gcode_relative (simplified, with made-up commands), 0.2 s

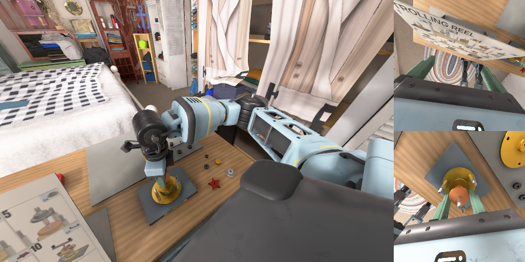R 436 -135 104, 1 1 -100, 81 -59 0, 44. L 436 283 338, 0 0 -100, 0 -100 0, 110. Base. Head -42 39. Camera 177 -57 503, 58 -52 -63, -66 -75 0

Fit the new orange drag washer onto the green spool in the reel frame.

T1 G91 G1 X0.0 Y0.0 Z-5.6 A0.0 B0.0 C0.0 S35.3
